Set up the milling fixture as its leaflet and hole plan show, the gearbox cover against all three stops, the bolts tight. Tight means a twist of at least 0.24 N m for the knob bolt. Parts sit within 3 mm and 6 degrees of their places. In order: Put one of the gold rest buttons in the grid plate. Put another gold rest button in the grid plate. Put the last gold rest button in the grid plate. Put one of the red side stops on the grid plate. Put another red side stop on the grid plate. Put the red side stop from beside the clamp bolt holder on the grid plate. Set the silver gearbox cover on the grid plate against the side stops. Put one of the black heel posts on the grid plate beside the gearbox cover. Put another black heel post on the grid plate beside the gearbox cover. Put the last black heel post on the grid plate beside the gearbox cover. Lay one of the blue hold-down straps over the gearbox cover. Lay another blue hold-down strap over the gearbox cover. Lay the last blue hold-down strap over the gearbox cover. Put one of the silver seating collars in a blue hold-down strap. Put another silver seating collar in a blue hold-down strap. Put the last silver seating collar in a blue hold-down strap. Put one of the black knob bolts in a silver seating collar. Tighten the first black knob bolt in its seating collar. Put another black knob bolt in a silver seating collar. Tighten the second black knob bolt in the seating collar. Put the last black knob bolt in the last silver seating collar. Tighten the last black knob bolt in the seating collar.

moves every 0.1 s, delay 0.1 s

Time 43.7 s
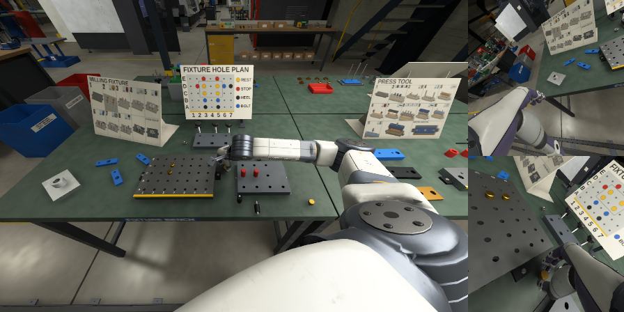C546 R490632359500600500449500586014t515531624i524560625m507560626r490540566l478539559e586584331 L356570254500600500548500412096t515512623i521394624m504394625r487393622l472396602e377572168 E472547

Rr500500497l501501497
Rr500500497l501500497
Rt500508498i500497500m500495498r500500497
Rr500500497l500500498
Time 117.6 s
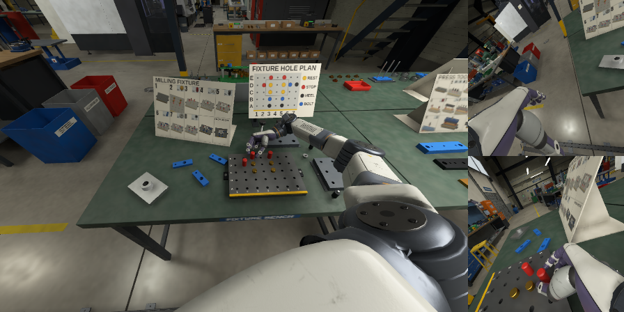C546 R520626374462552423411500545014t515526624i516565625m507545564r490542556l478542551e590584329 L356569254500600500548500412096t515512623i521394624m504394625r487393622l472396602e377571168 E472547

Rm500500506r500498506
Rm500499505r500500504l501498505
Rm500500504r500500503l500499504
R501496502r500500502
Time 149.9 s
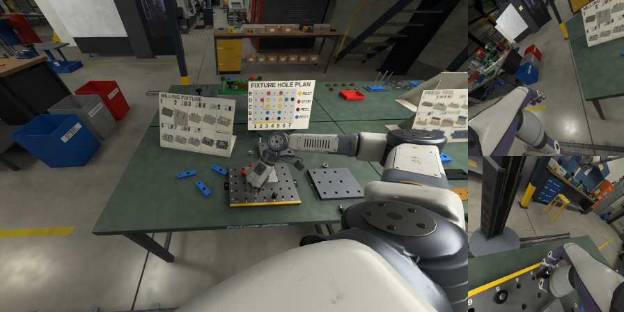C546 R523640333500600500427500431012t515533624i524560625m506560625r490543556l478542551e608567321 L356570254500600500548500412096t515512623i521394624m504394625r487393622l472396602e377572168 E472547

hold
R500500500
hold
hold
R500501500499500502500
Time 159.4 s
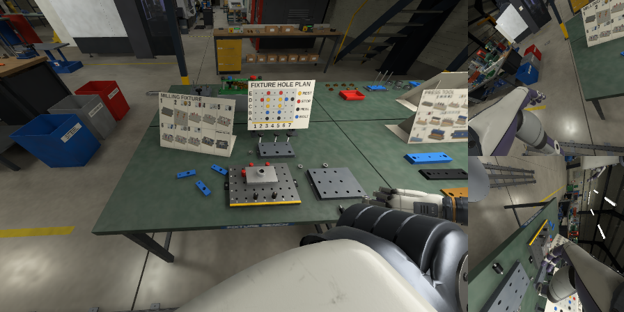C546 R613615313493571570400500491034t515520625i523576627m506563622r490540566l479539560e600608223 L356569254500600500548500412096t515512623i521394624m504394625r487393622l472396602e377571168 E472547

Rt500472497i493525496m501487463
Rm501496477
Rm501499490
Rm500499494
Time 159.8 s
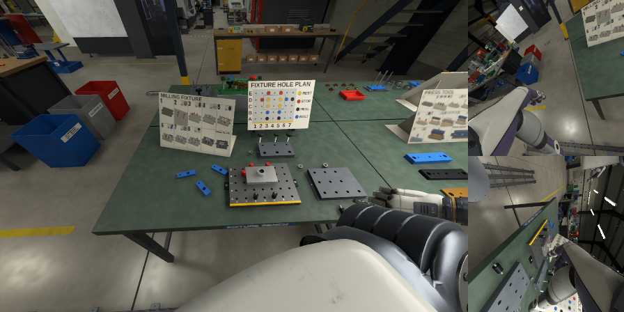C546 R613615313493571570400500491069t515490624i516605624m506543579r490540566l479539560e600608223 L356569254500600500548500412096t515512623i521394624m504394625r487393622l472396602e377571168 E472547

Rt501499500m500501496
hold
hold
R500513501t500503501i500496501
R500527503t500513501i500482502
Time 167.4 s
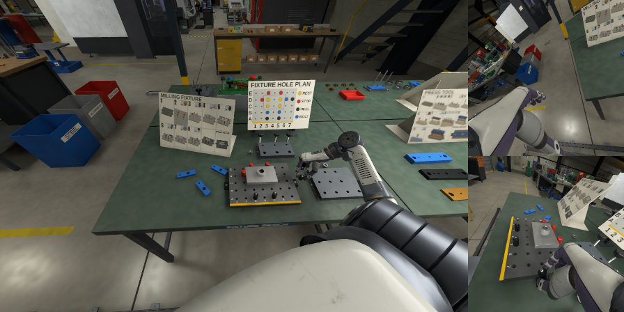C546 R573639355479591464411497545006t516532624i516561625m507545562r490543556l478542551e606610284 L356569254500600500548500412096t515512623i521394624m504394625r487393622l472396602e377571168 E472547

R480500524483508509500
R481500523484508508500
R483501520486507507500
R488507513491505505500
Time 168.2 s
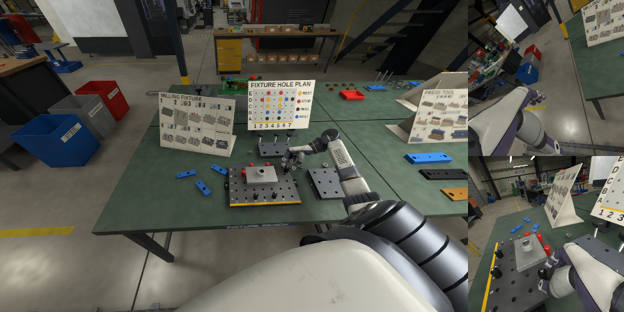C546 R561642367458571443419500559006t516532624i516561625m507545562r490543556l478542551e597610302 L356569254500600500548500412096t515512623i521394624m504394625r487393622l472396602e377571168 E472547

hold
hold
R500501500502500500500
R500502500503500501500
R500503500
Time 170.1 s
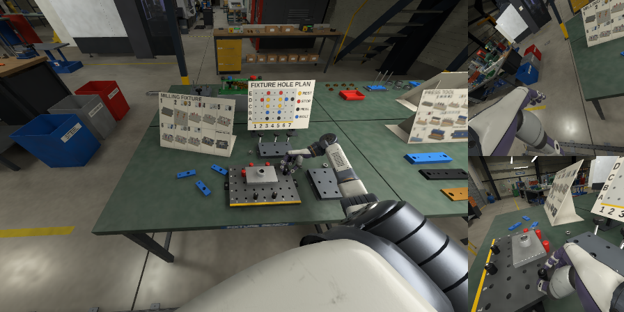C546 R561647367458572445419498559009t516529624i516563625m507545562r490543556l478542551e596611301 L356569254500600500548500412096t515512623i521394624m504394625r487393622l472396602e377571168 E472547

hold
Rt500498500i500502500m500499505r500499502l500499501
Ri499502500m500498507r500498506l501498505
Rt499498500i499502500m500499509r500499505l500498504
Ri499502500r500501505l501499506
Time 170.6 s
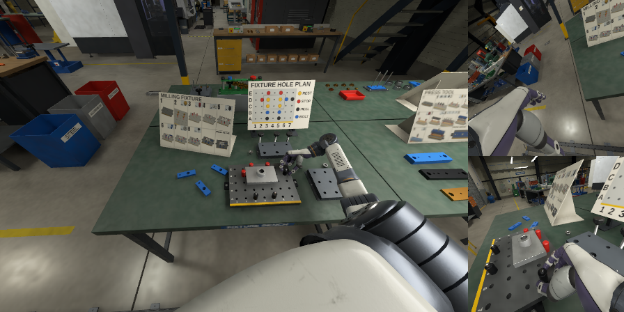C546 R561647367458572445419498559013t516527624i516566625m507544566r490541558l478541552e596611301 L356569254500600500548500412096t515512623i521394624m504394625r487393622l472396602e377571168 E472547

R501495501m500501504r500499504
R503487504r500499505l501499504
R505474506m499500502l500500502
R504463505
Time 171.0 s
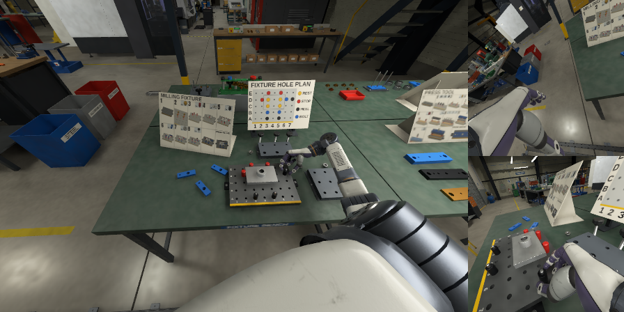C546 R562644368458572445419498559016t515525624i515569625m507544573r490540565l479539559e596610302 L356569254500600500548500412096t515512623i521394624m504394625r487393622l472396602e377571168 E472547

R501458501e512488500
R498460497m500500501e517486496
R496469495e515488495
R496478495
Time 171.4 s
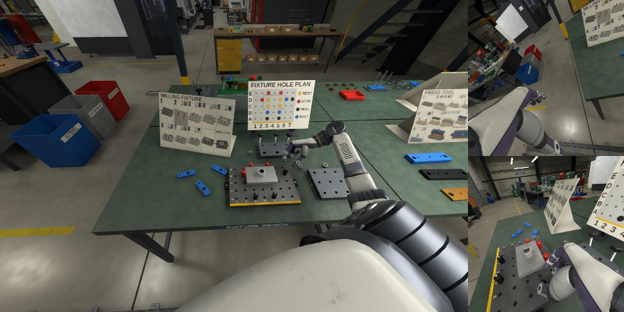C546 R562630368458572445419498559016t515525624i515569625m506543574r490540566l478539559e600606302 L356569254500600500548500412096t515512623i521394624m504394625r487393622l472396602e377571168 E472547

R497486497
hold
hold
hold
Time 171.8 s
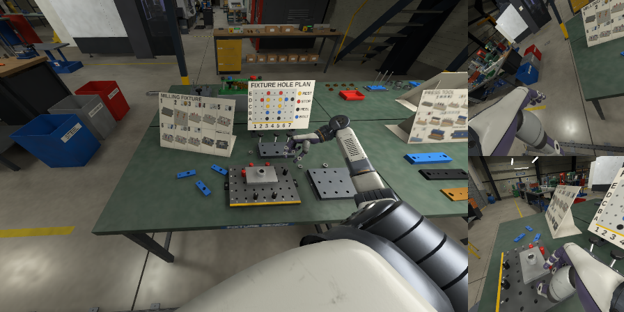C546 R561624367458572445419498559016t515525624i515569625m506543574r490540566l478539559e603604301 L356569254500600500548500412096t515512623i521394624m504394625r487393622l472396602e377572168 E472547

hold
Rt500496501i500505501m500500504
Rt500485502i502514502m499505522
Rt500473501i505527501m498528544
Rt500471499i505530498m498552545
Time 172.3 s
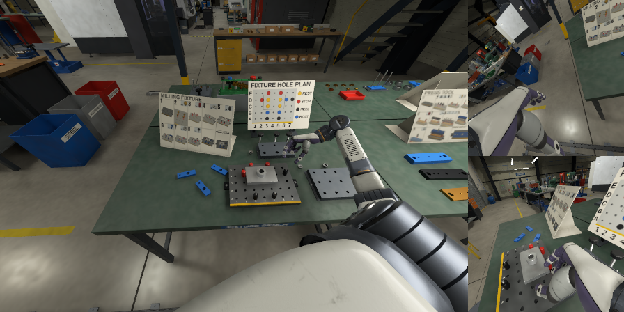C546 R561624367458572445419498559029t515517626i516578627m506544588r490540566l478539559e603605301 L356569254500600500548500412096t515512623i521394624m504394625r487393622l472396602e377572168 E472547

Rt500476497i506519498m501557528
Ri505512498m502534508
Rm502518500
hold
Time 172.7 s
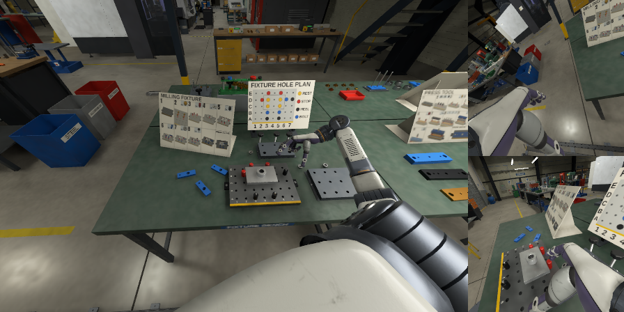C546 R561624367458572445419498559096t515489623i524605624m506602625r490540566l478539559e603605301 L356569254500600500548500412096t515512623i521394624m504394625r487393622l472396602e377572168 E472547

hold
hold
hold
R487502500502502498500t500512502i500493501m500493500
R473504500503504496500t500517502i500488501m500488500
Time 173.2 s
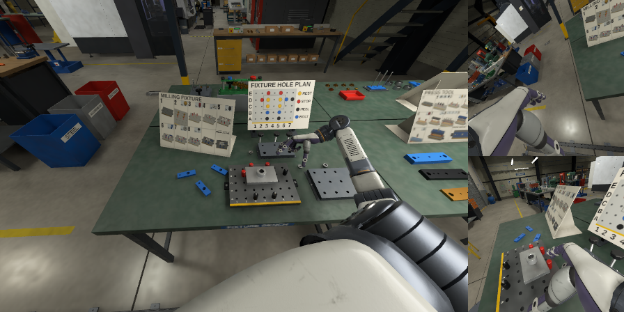C546 R561624367458572445419498559096t515488623i524604625m506606625r490540566l478539559e603605301 L356569254500600500548500412096t515512623i521394624m504394625r487393622l472396602e377572168 E472547

R456507499505507494500t500515501i500490500m500488500
R446508499507508493500t500510500m500488500
R440509499508509493500t500509500i500494499m500488500
R440509500508509493500t500512500i500490500m500488500
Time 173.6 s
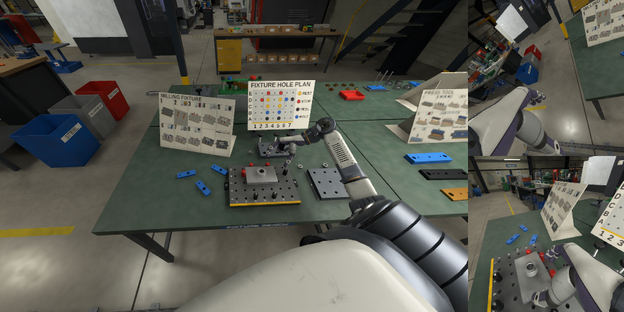C546 R544627367460579454425500566071t515506625i524592626m506591625r490540566l478539559e600609298 L356569254500600500548500412096t515512623i521394624m504394625r487393622l472396602e377572168 E472547

R440510500507509492500i500489500m500488500
R439510500507509492500t500503500i500489500m500495500
R440509499508509492500t500502500i500496500m500495500
R440509499508509492500t500498500i500500499m500499500
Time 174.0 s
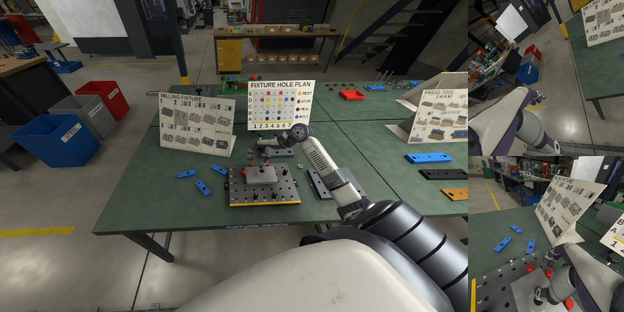C546 R521631367464587466433501574049t515515625i524579626m506579625r490540566l478539559e594614298 L356569254500600500548500412096t515512623i521394624m504394625r487393622l472396602e377571168 E472547

R440509499508509492500t500504499i500499499m500496499r500500499e466516509
R439510500507509492500t500502500i500498500m500499500r501500500
R438510500506509492500t500506499i500496500m500497499r500500499
R439510500506509491500t500499500i500500501m500501500r500500501
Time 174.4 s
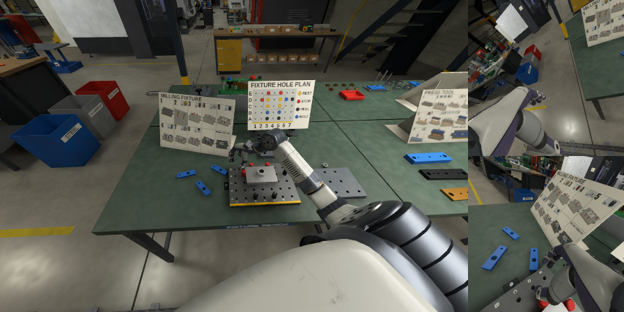C546 R498635367470593479442500581044t515518624i524577625m506576625r490540566l478539559e582620301 L356569254500600500548500412096t515512623i521394624m504394625r487393622l472396602e377571168 E472547

R440510500505509490500t500499500i500499500m500500501
R440510500505509490500
R440510501505509490500i500499500
R440510500505509490500
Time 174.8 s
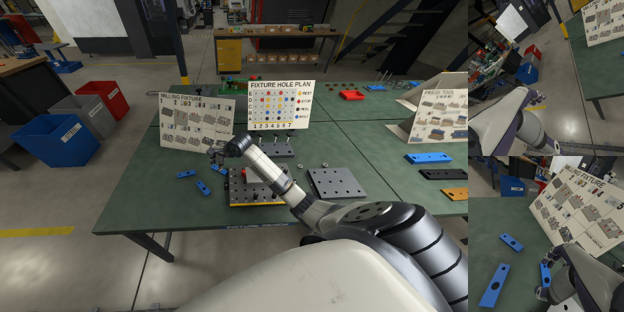C546 R476639367480597488452501588044t515517624i524576625m506576626r490540566l479539559e562624306 L356569254500600500548500412096t515512623i521394624m504394625r487393622l472396602e377571168 E472547

R438510500505509490500m500500499
R439510500505509490500e444486515
R443509500504508490500e452478522
R451508501504507491500e457476520
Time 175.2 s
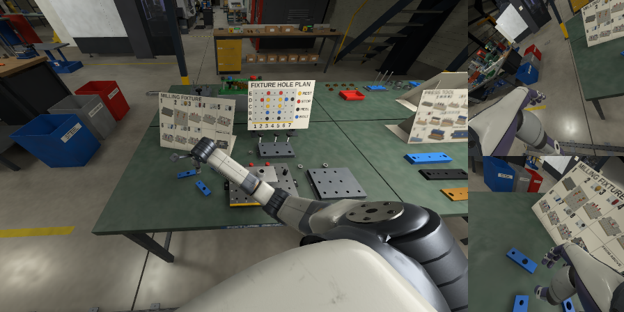C546 R450644367494600496464501593044t515517624i524576626m506576625r490540566l479539559e535619312 L356569254500600500548500412096t515512623i521394624m504394625r487393622l472396602e377571168 E472547

R462507501503506494500e463483509
R474505500502504496500
R486502499
hold
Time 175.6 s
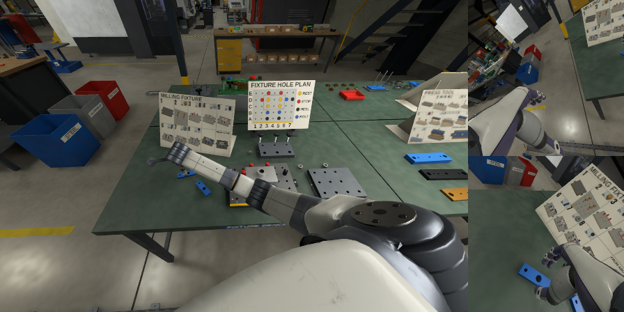C546 R440645367500600499469501595044t515517624i524576626m506576625r490540566l479539559e525615314 L356570254500600500548500412096t515512623i521394624m504394625r487393622l472396602e377571168 E472547

R500500500501500500500
hold
hold
hold
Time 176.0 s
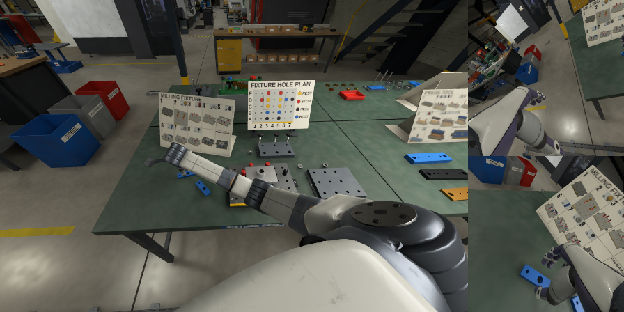C546 R439646367501600500469500595044t515517624i524576626m506576625r490540566l479539559e523614314 L356569254500600500548500412096t515512623i521394624m504394625r487393622l472396602e377572168 E472547

R500511501
R500521502500500501500
R500527501
R500523501
R500515500
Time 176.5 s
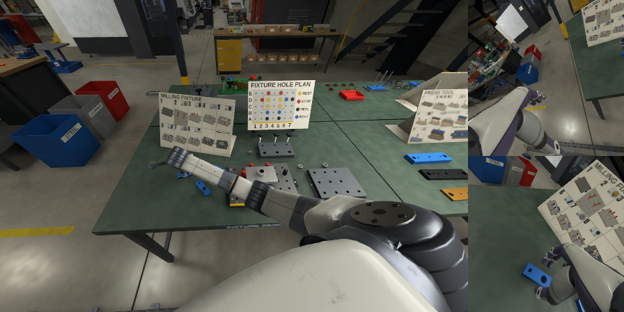C546 R439653367500600500469500595044t515517624i524576626m506576625r490540566l479539559e523616312 L356569254500600500548500412096t515512623i521394624m504394625r487393622l472396602e377572168 E472547

hold
hold
hold
hold
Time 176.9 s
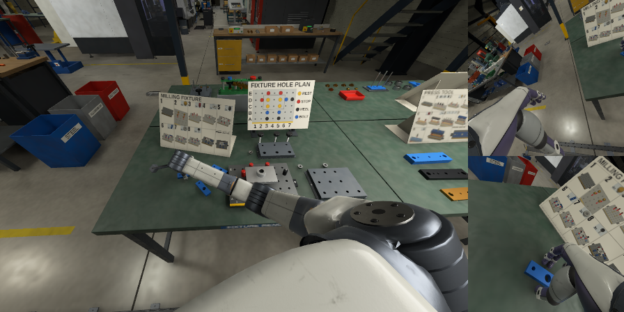C546 R439655367500600500469500595044t515517624i524576626m506576625r490540566l479539559e523616312 L356569254500600500548500412096t515512623i521394624m504394625r487393622l472396602e377572168 E472547

Rt500512500i500488500m500489500
hold
Rt500512500i500487500m500488500
Rt501508500m500495500
Rt501502499i500498499m501500500
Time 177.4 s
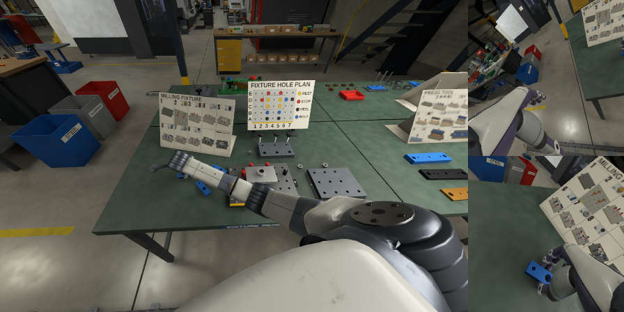C546 R439654367500600500469500595026t514525625i524566626m506566625r490540566l479539559e523616312 L356569254500600500548500412096t515512623i521394624m504394625r487393622l472396602e377572169 E472547

Rt502515495i499493497m500495497r500500498l500500499
R503498499500499500500t503529490i498486495m499488495r500500497l500500497
R508487497500497500500t504537485i497482494m499484493l501500497
R519480494500492500500i497482493r500500497
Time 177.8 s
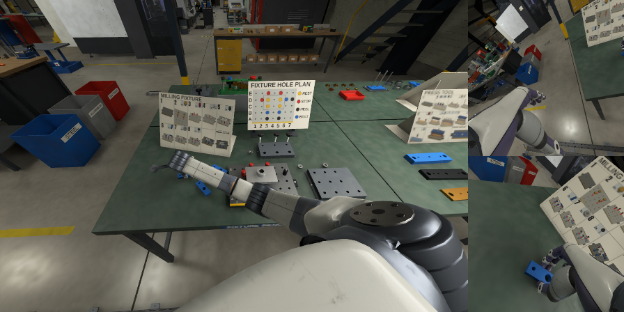C546 R439654367500600500469500595022t514527624i524564625m506565625r490540564l478540557e524616312 L356569254500600500548500412096t515512623i521394624m504394625r487393622l472396602e377572168 E472547

R533480490500485500500t505535485i497480493m499483492r500500497l501501498
R544486485500480500500l501501498
R548488484500479500500r500500497l500500498e562504505
R547489484500478500500r500500497l500500498
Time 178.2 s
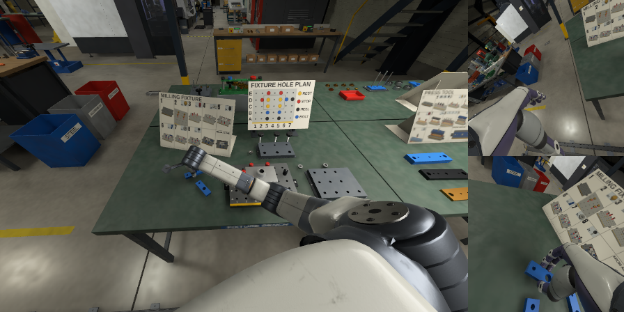C546 R452648363500600500451500587022t514528624i524564626m506565625r490540561l479540555e538619314 L356569254500600500548500412096t515512623i521394624m504394625r487393622l472396602e377572168 E472547

R547490484500478499500
R547490484499478500500r500501497l500501498
R547490483499478500500
R547490484499478500500
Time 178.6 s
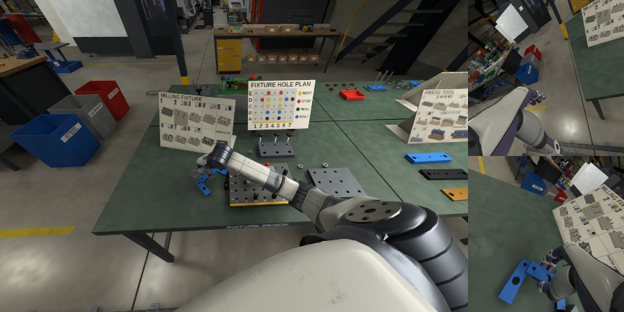C546 R470644357500600500428500570022t514528624i524564626m506565625r490541558l479541552e561618315 L356569254500600500548500412096t515512623i521394624m504394625r487393622l472396602e377571168 E472547

R548490484500478500500r499501499l500501499
R548490485500478500500
R548490484500478500500
R547490484499478500500r500501499
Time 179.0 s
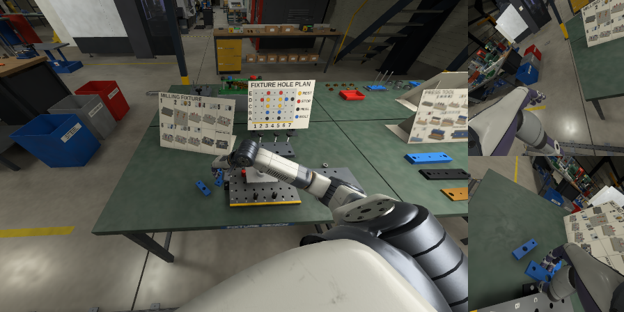C546 R490640350500600501410500543022t514528624i524564626m506565625r490542557l478542551e589607313 L356569254500600500548500412096t515512623i521394624m504394625r487393622l472396602e377571168 E472547

R547490484499478500500
R547490484499478500500
R547490484500478500500
R546490485500479500500
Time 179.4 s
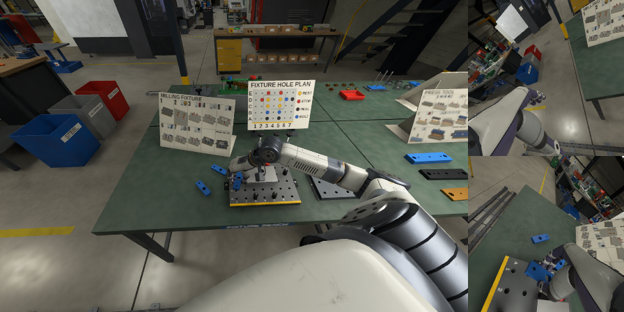C546 R508637344500600501401500515022t514528624i524564626m506565625r490542556l478542551e607590310 L356569254500600500548500412096t515512623i521394624m504394625r487393622l472396602e377571168 E472547

R543491486499480500500
R534496489499485500500
R521505494499491500500
R509510498500496500500
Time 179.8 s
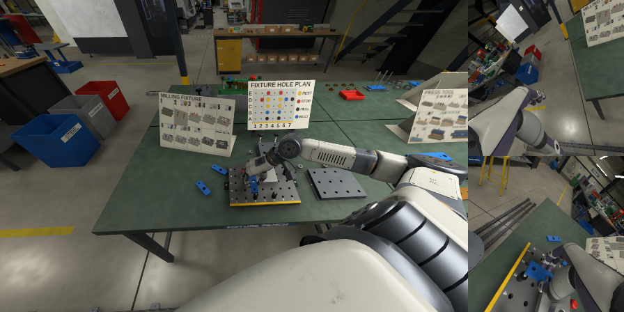C546 R521635340500600501400500496022t514528624i524564626m506565625r490542556l478542551e616577308 L356569254500600500548500412096t515512623i521394624m504394625r487393622l472396602e377572168 E472547

hold
hold
hold
hold
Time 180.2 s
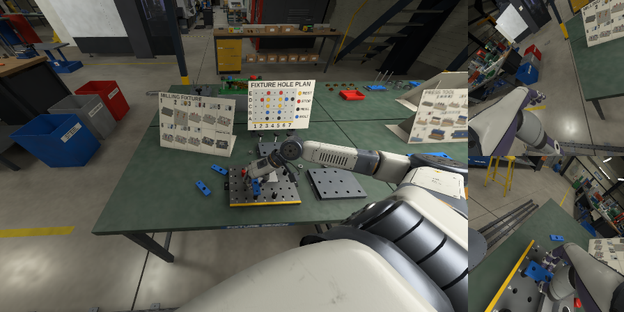C546 R522637340500600501400500493022t514528624i524564626m506565625r490542556l478542551e617575307 L356569254500600500548500412096t515512623i521394624m504394625r487393622l472396602e377571168 E472547

hold
R500500500
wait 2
R500500500499500501500
R500501500499501502500
R500502500
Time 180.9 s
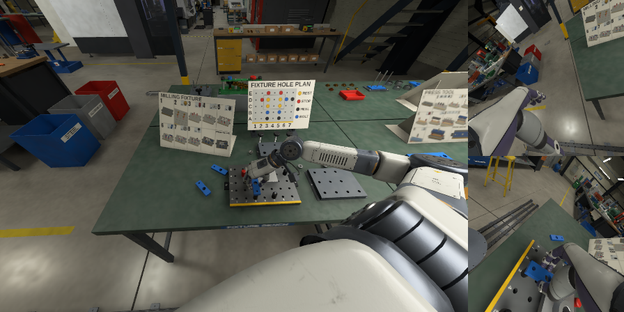C546 R522638340499600500400499493022t514528624i524564626m506565625r490542556l478542551e617575307 L356569254500600500548500412096t515512623i521394624m504394625r487393622l472396602e377571168 E472547

R500503500
R500504500
R500506500
R500506500
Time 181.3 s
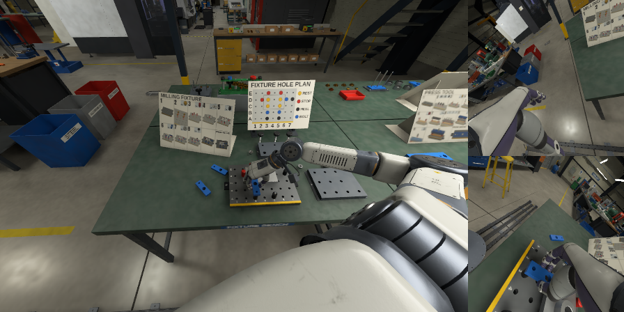C546 R522639340498600499400498494022t514528624i524564626m506565625r490542556l478542551e617576306 L356569254500600500548500412096t515512623i521394624m504394625r487393622l472396602e377571168 E472547

R500505499
R500503500
hold
hold
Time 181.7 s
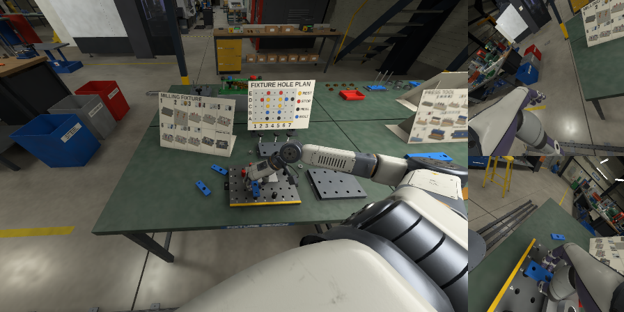C546 R522641340498600500400498494022t514528624i524564626m506565625r490542556l478542551e617577306 L356569254500600500548500412096t515512623i521394624m504394625r487393622l472396602e377571168 E472547

hold
R500500500t502518495i498489497m500491497
Rt500501500i500499500m500499500
Rt500498500i500502500m500502500
Rt500496500i500504500m500504500
Rt500491499i500511499m500511499r500499502l500499501
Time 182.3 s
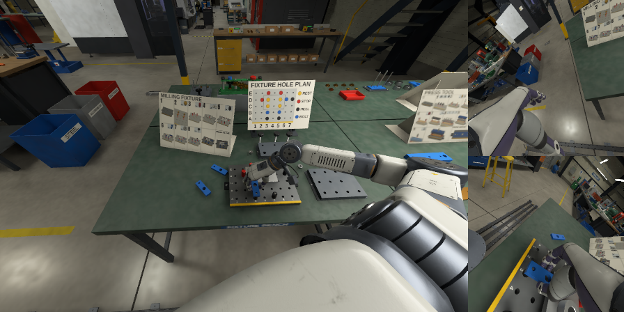C546 R522641340498600500400498494027t514525624i524567626m506567625r490542556l478542551e617577306 L356569254500600500548500412096t515512623i521394624m504394625r487393622l472396602e377571168 E472547

Rt501489500i500512500m500512500r500497503l500500503
Rt501493500i500508500m500507500r500499506l500499503
Rt501498500i499502500r500499504l501498506
Rt500501500r500500503
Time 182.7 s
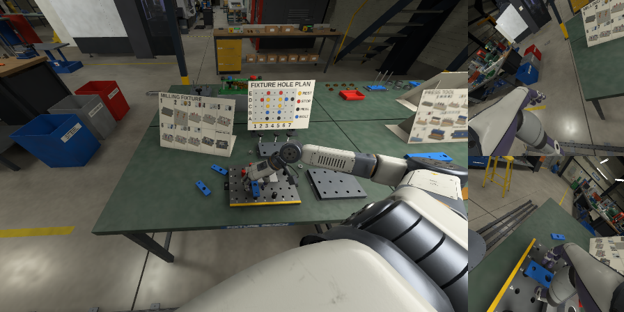C546 R522641340498600500400498494047t515516624i524577626m506577625r490540560l478541554e617577306 L356569254500600500548500412096t515512623i521394624m504394625r487393622l472396602e377571168 E472547

Rr500500502l500500503
R499493500r500500502l500500502
R497482500500499500500t500501500r500500502
R486476502500495500500r500500502
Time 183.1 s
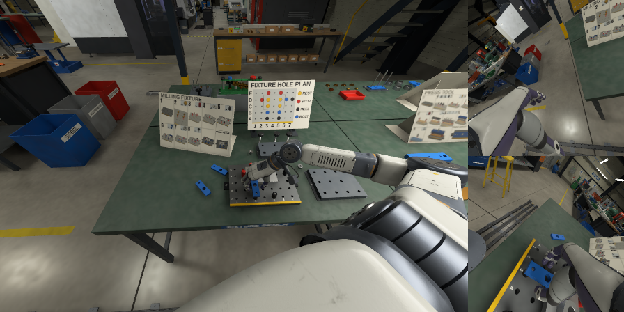C546 R522638340498600500400498494045t515517624i523577625m506577625r490540564l478540559e617576306 L356569254500600500548500412096t515512623i521394624m504394625r487393622l472396602e377571168 E472547

R468480505500489500500r500500502
R452488508500484500500
R443494509500481499500m501500500
R441498509500480499500
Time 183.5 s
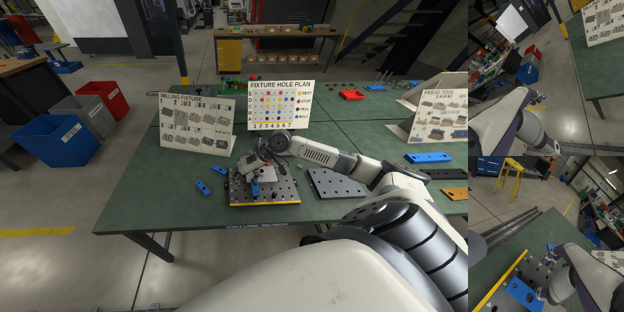C546 R509633342498600499402498479044t515517624i523577625m506577625r490540565l478539559e608587312 L356569254500600500548500412096t515512623i521394624m504394625r487393622l472396602e377571168 E472547

R441499508501480499500
R442499508501480500500
R443499508501481500500
R443502509500481500500
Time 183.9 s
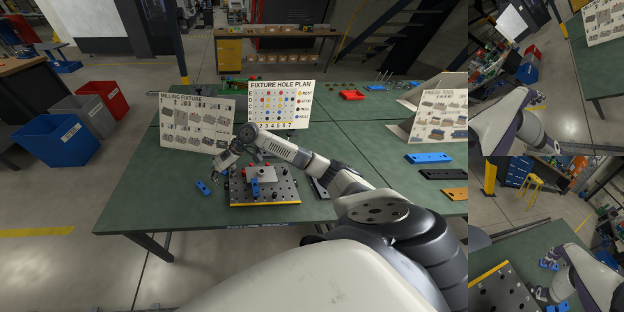C546 R484632345499600500413499451044t515517624i523577625m507577625r490540566l478539559e575601326 L356569254500600500548500412096t515512623i521394624m504394625r487393622l472396602e377571168 E472547

R444506508501481499500
R451515507501483500500
R464526505501488500500
R479531503500493500500
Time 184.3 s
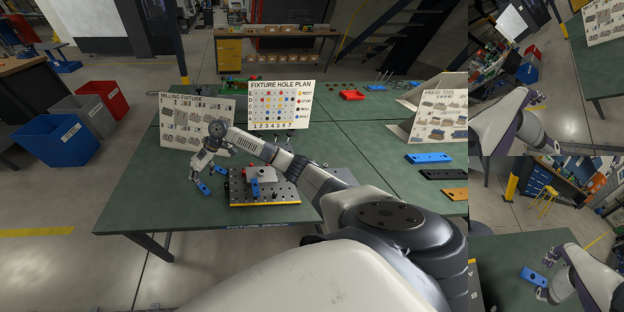C546 R467636347500600500424500435044t515517624i523577625m507577625r490540566l478539559e557601331 L356569254500600500548500412096t515512623i521394624m504394625r487393622l472396602e377571168 E472547

R491527501
R497518500
hold
hold
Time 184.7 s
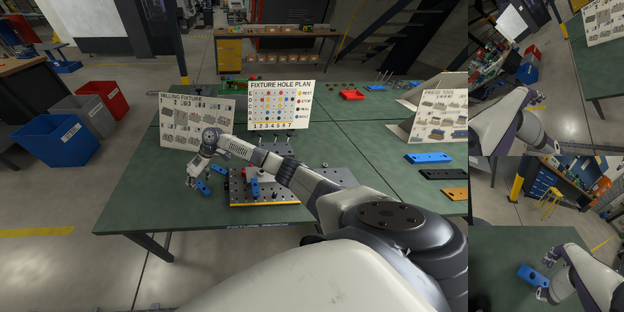C546 R463646348500600500427500431044t515517624i523577625m507577625r490540566l478539559e549604329 L356569254500600500548500412096t515512623i521394624m504394625r487393622l472396602e377571168 E472547

hold
hold
hold
R500511500
R499521500
